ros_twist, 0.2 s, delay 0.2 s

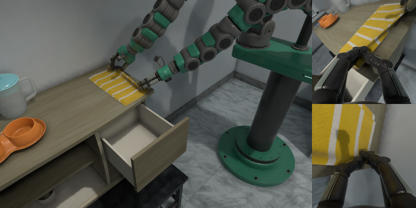R 717 -623 829, 34 -61 -72, 18 -70 69, 0, tips 0 0 144, 12 -3 145, -12 8 148. L 728 -404 829, 69 -55 -47, -72 -55 -42, 0, tips 0 1 145, 12 1 146, -12 -8 148. Camera 1279 233 1407, -55 -55 -64, -70 72 -2

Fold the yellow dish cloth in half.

right_twist: {linear: {x: -0.001, y: -0.001, z: 0.000}, angular: {x: 0.00, y: 0.00, z: 0.00}}
right_gripper: {position: 0.000}
right_thumb: {thumb_x: 0.000, thumb_y: -0.049, thumb_z: 0.044}
right_index: {index_x: 0.000, index_y: 0.046, index_z: 0.034}
right_middle: {middle_x: 0.000, middle_y: 0.040, middle_z: 0.030}
left_twist: {linear: {x: 0.000, y: -0.001, z: 0.000}, angular: {x: 0.00, y: 0.00, z: 0.00}}
left_gripper: {position: 0.000}
left_thumb: {thumb_x: 0.000, thumb_y: 0.000, thumb_z: 0.000}
left_index: {index_x: 0.000, index_y: 0.000, index_z: 0.000}
left_middle: {middle_x: 0.000, middle_y: 0.000, middle_z: 0.000}
